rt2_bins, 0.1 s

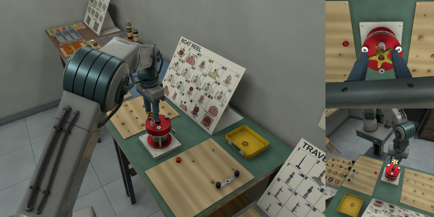R 433 438 170, -1 -1 -100, -28 96 -1, 41. Camera 266 -257 731, 23 76 -61, 94 -33 -5

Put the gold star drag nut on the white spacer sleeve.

0 128 128 128 128 128 128 190
